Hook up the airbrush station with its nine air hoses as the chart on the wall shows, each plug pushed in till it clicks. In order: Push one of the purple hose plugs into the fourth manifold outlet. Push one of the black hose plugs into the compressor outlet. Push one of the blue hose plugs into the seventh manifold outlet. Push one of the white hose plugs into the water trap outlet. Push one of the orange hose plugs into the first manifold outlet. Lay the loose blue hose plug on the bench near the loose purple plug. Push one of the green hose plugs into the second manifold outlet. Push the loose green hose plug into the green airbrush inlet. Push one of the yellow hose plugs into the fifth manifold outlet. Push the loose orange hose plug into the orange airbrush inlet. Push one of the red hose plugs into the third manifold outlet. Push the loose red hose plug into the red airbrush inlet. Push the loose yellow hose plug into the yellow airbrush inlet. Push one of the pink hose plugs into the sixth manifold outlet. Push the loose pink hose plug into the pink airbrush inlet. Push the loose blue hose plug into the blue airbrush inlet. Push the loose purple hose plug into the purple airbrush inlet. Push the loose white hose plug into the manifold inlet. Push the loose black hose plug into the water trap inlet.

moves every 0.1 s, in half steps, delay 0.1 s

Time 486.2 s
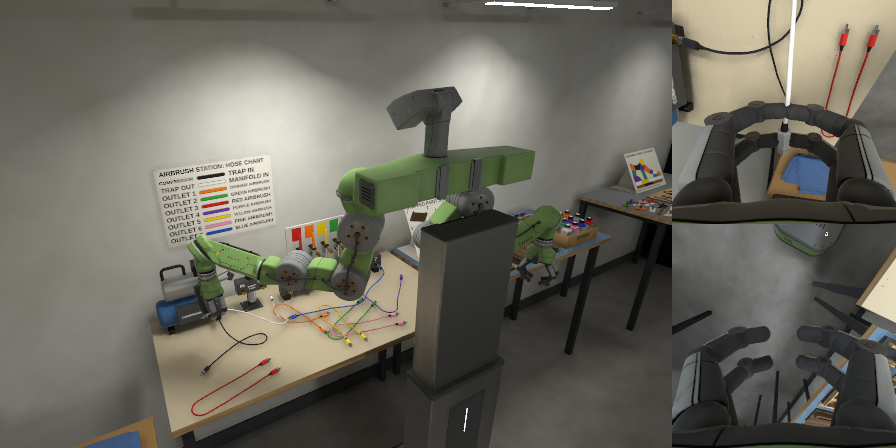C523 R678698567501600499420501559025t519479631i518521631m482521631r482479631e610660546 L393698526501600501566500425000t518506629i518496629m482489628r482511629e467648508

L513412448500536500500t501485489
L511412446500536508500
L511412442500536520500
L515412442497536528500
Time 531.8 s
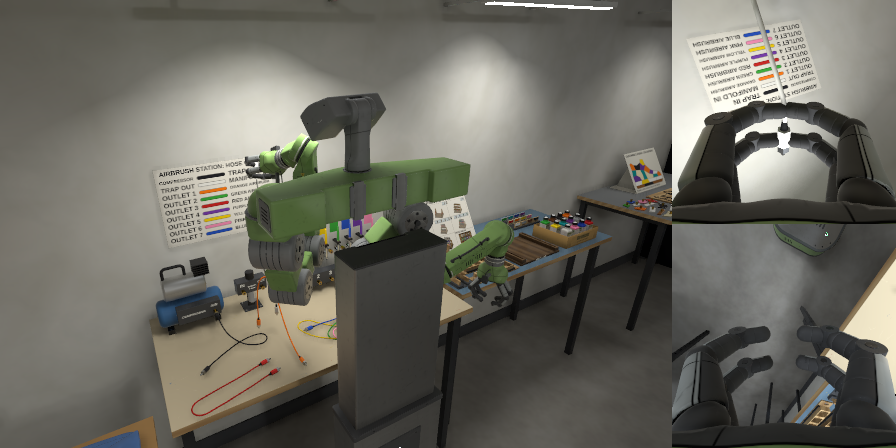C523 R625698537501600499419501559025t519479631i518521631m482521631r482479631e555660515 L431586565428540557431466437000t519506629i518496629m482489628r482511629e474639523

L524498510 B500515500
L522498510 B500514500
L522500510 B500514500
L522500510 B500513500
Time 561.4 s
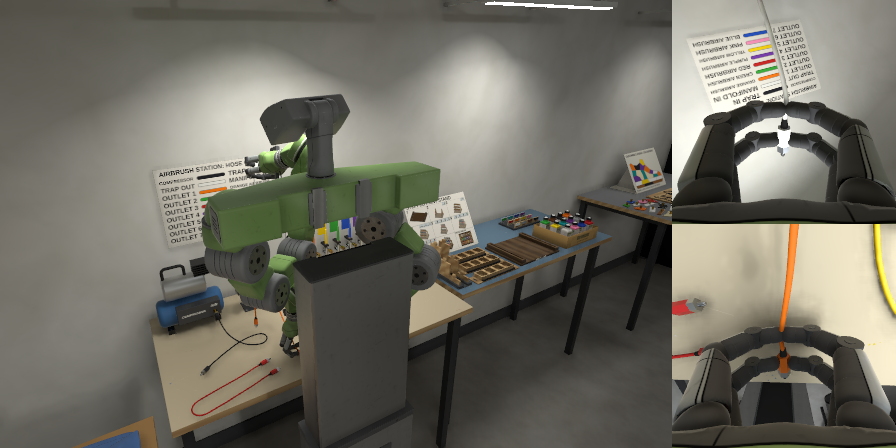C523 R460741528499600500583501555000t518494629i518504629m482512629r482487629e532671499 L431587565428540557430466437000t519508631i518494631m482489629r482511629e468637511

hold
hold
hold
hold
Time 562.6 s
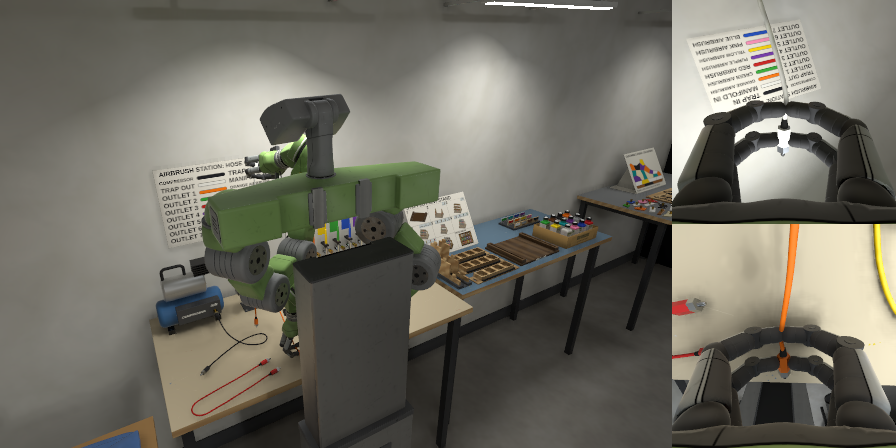C523 R460741528499600500583501555000t518494629i518504629m482512629r482487629e532671499 L431587565428540557430466437000t519508631i518494631m482489629r482511629e468637511

hold
hold
hold
hold
hold
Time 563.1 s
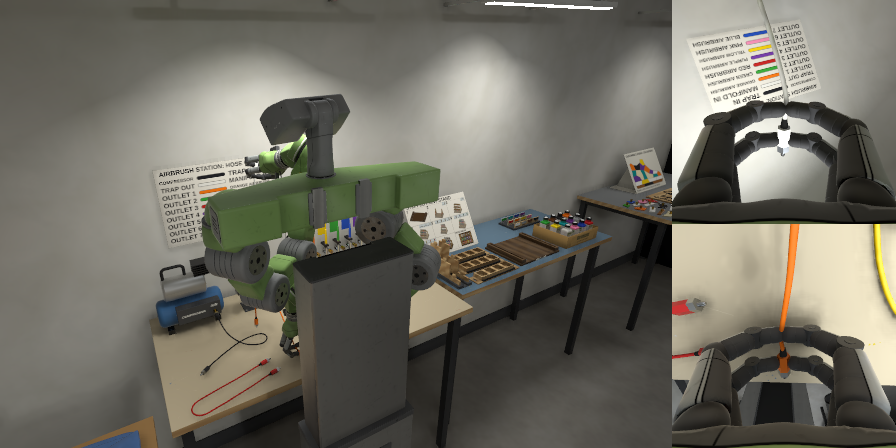C523 R460741528499600500583501555000t518494629i518504629m482512629r482487629e532671499 L431587565428540557430466437000t519508631i518494631m482489629r482511629e468637511

hold
hold
hold
hold
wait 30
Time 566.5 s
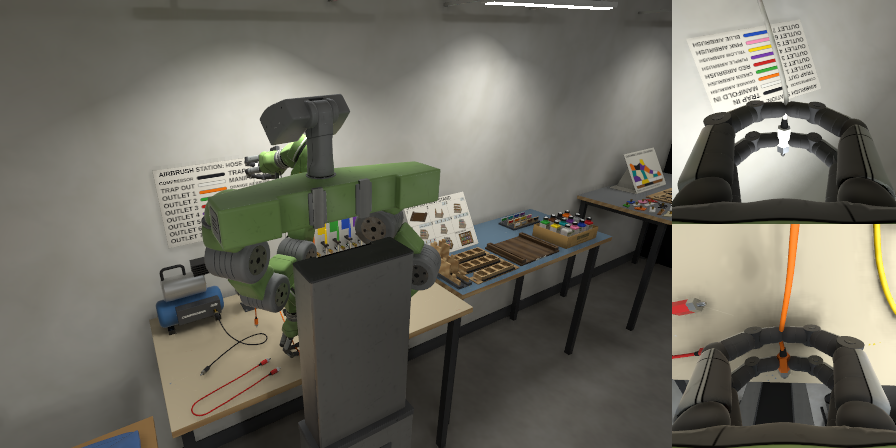C523 R460741528499600500583501555000t518494629i518504629m482512629r482487630e532671499 L431587565428540557430466437000t519508631i518494631m482489629r482511629e468637511

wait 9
R500496498506500504500 L500492496
R500494498516500508500 L500482496
R502494496528500515500 L500470496
R502492496540500523500 L500460496
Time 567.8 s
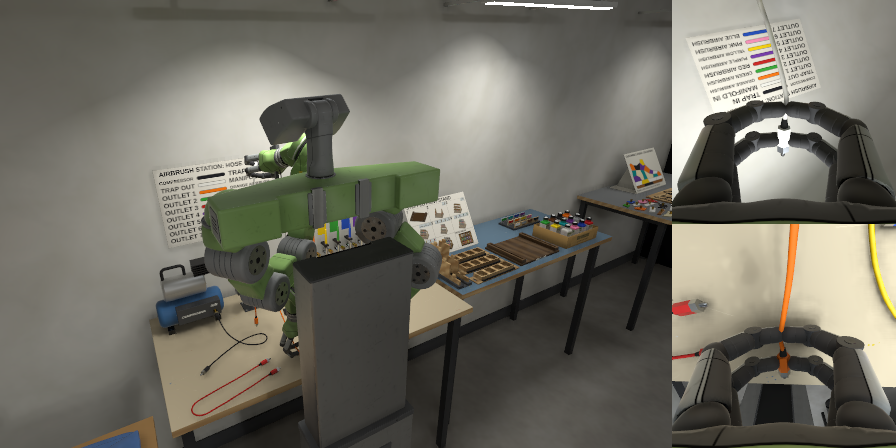C523 R460740529496600505583501555000t518494629i518504629m482512629r482487630e534671499 L430585565428540557431466437000t519508631i518494631m482489629r482511629e468636512

R502490496545500527500 L502454496
R500488498545500527500 L502452496
R500490498547500527500 L500452496
R498490498547500527500 L496452496
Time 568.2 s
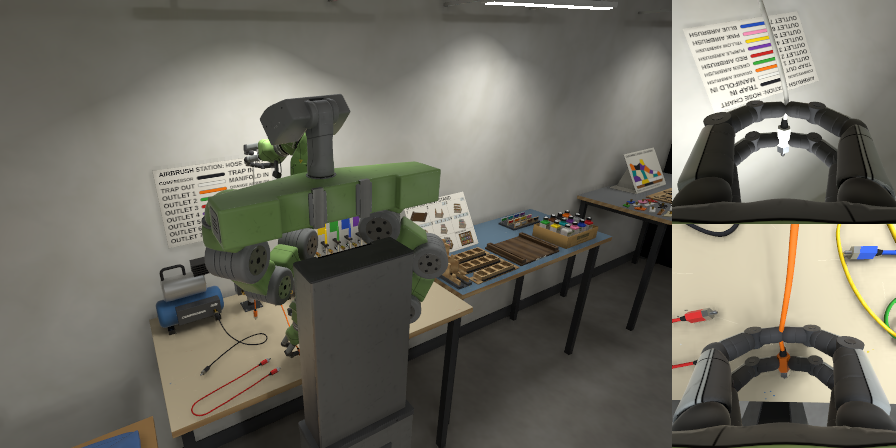C523 R460738529477589539584497555000t518494629i518504629m482511629r482487630e551672501 L431575565428540557431466437000t519508631i518494631m482489629r482511629e470625515

R498490498547500529500r500526481 L496450496
R498492498547500529500 L498452496
R498492496547500527500 L498454496
R498492496544500525500 L500456496
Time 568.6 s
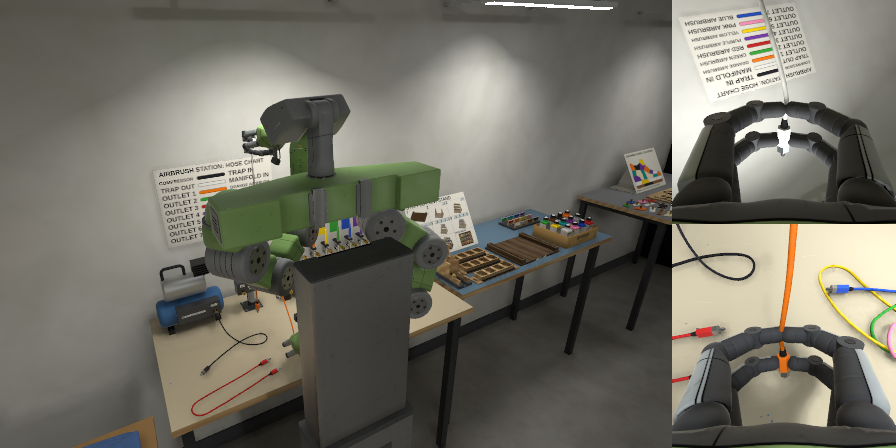C523 R459735530461563567584495554000t518494629i518504629m482511629r482487630e553674510 L431564565428540557431466437000t519508631i518494631m482489629r482511629e470615517

R498494498532500519500e486526518 L498466494
R498496498522500512500m500476483 L498478494
hold
hold
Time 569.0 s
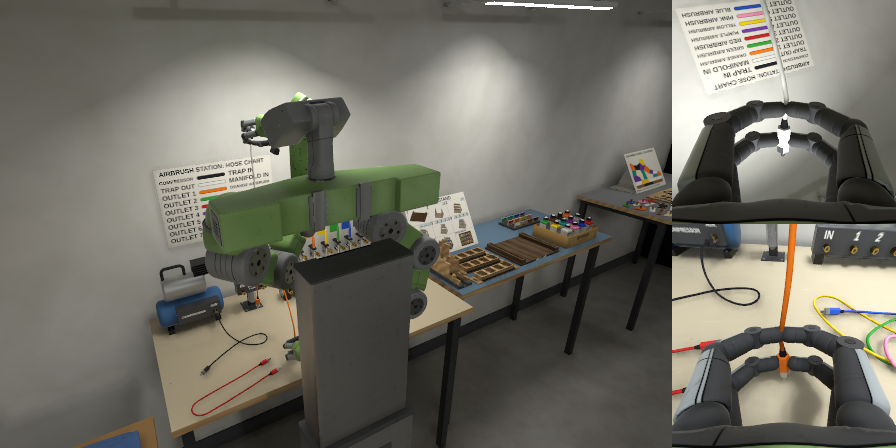C523 R459733530454544578585495553000t518494629i518504629m482511629r482487630e551678512 L431559565428540557431466437000t519508631i518494631m482489629r482511629e471610518

hold
hold
hold
hold
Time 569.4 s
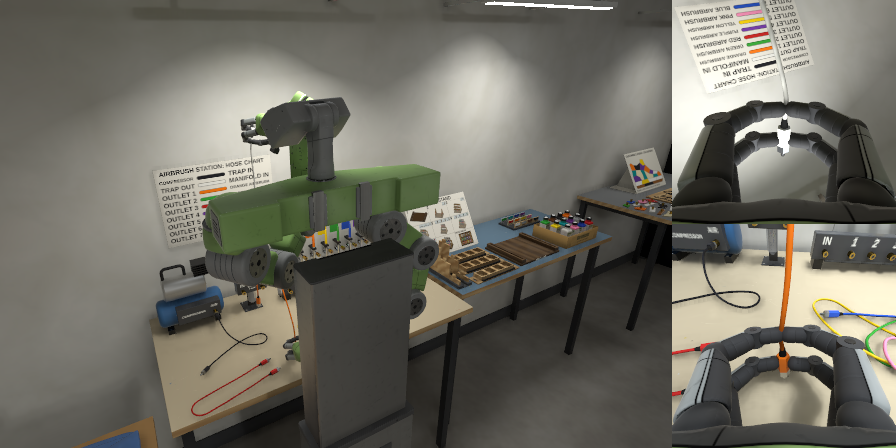C523 R459733531454542578585494553000t518494629i518504629m482511629r482487630e551678512 L431558565428540557431466437000t519508631i518494631m482489629r482511629e471610518

L498498494
hold
L496498494
hold
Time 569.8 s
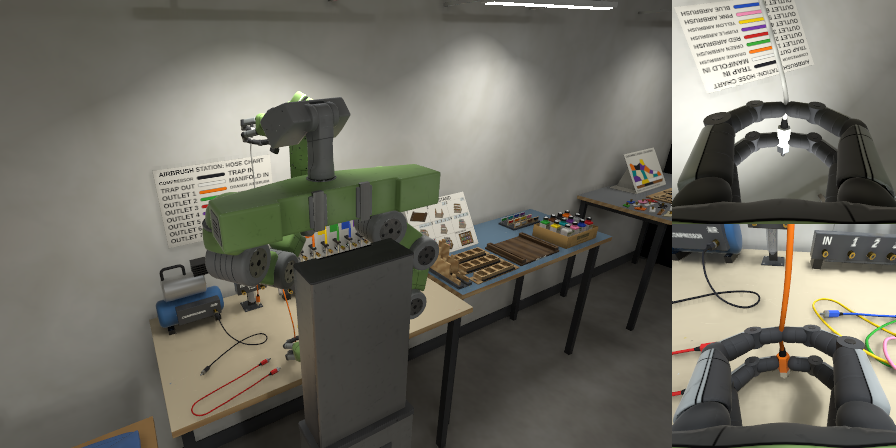C523 R459733531454542578585494553000t518494629i518504629m482511629r482487630e551678512 L431558565428540557430466437000t519508631i518494631m482489629r482511629e471610518

L498498494
hold
hold
hold
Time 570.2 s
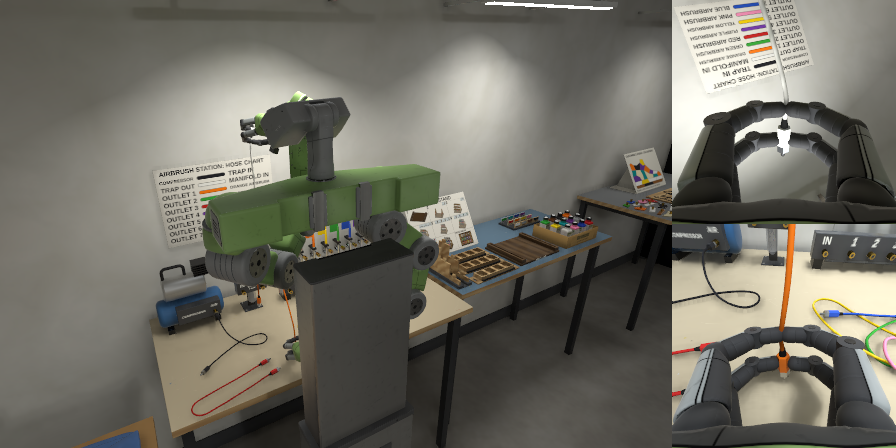C523 R459733531454542578585494553000t518494629i518504629m482511629r482487630e551678512 L430558565428540557430466437000t519508631i518494631m482489629r482511629e470610518

hold
hold
hold
hold
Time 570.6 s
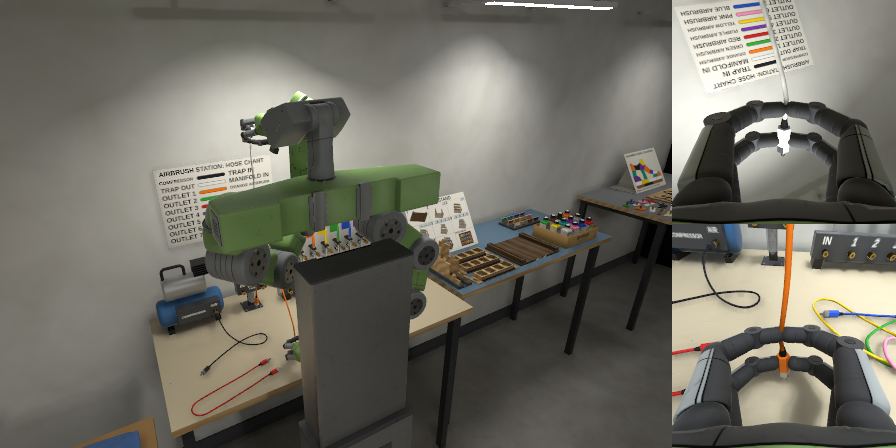C523 R459733531454542578585494553000t518494629i518504629m482511629r482487630e551678512 L430558565428540557430466437000t519508631i518494631m482489629r482511629e470610518

hold
L500496494
L500490496
L498488496
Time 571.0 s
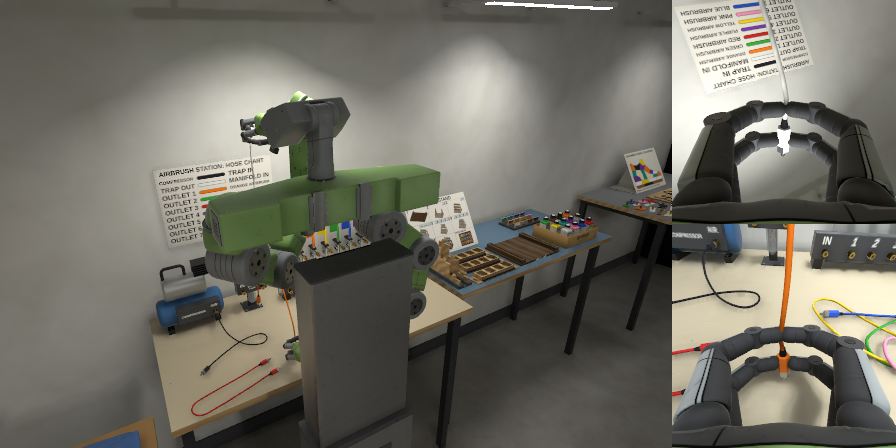C523 R459733531454542578585494553000t518494629i518504629m482511629r482487630e551678512 L430558565428540557430466437000t519508631i518494631m482489629r482511629e471610518

L498488496
L498488494
L498486494
L498486494
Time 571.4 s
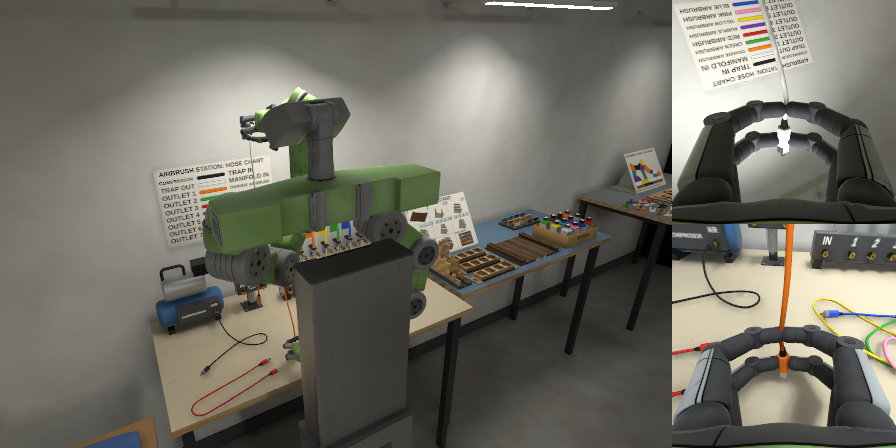C523 R459733531454542578585494553000t518494629i518504629m482511629r482487630e551678512 L430556565428540557431466437000t519508631i518494631m482489629r482511629e470607518

L500488496
L500488496
L498488496
L498488496
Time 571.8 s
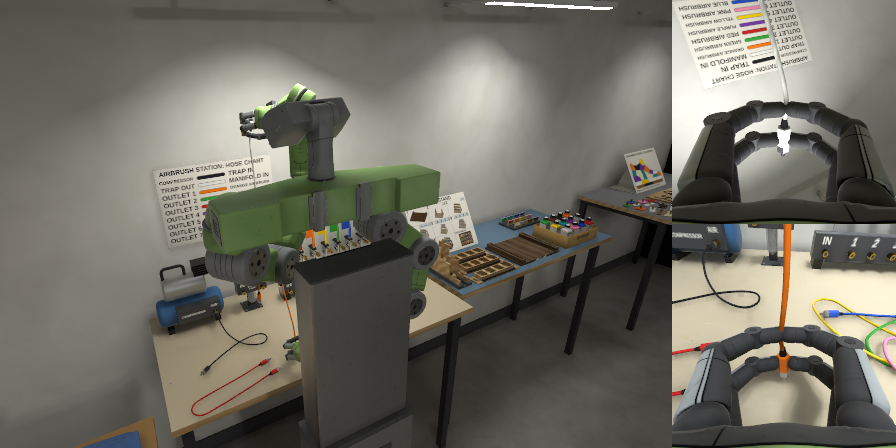C523 R459733531454542578585494553000t518494629i518504629m482511629r482487630e551678512 L430553565428540557431466437000t519508631i518494631m482489629r482511629e471605518

L498486496
L498486494
L498488494
L498488494
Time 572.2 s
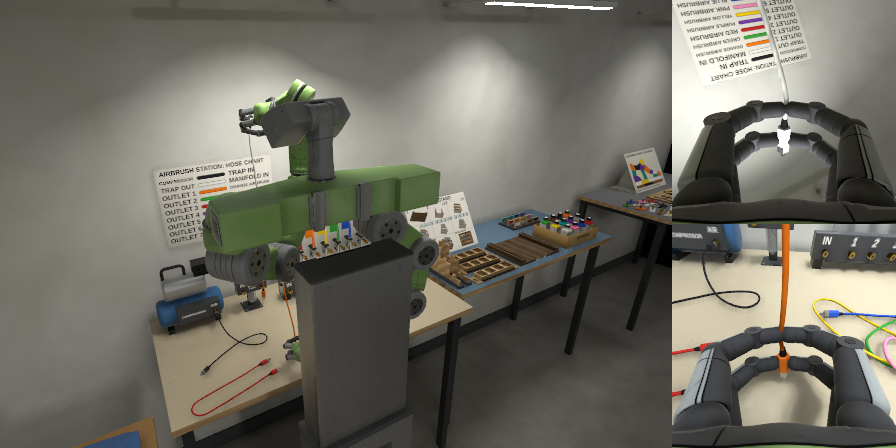C523 R459733531454542578585494553000t518494629i518504629m482511629r482487630e551678512 L430551565428540557431466437000t519508631i518494631m482489629r482511629e470602518

L498486496
L500486496
L500486496
L498486494
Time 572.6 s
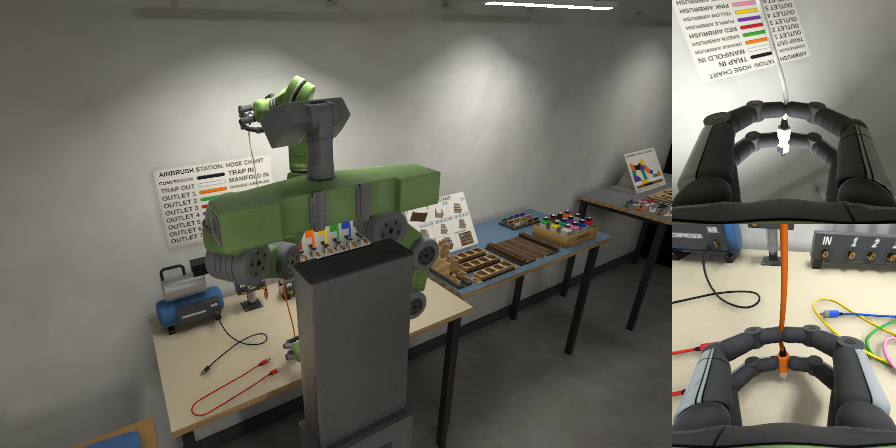C523 R459733531454542578585494553000t518494629i518504629m482511629r482487630e551678512 L430548565428540557431466437000t519508631i518494631m482489629r482511629e470600518

L498488496
L500488496
L500486496
L498486494
